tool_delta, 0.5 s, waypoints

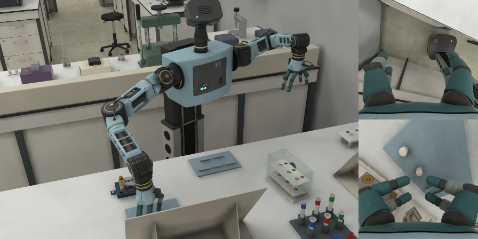R -131 950 1027, 13 99 -4, 29 0 96, 25, tips 19 -21 109, 19 21 109, -19 20 109, -19 -21 109. L 535 777 1732, 0 100 0, -81 0 -59, 112, tips 19 66 131, 19 -66 131, -19 -66 131, -19 66 131. Base. Camera 988, -2 48 88, 100 4 0

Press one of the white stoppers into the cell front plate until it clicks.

R503502523500500500497t500501500i500498500m500499500r500502500 L500500500 B500500500
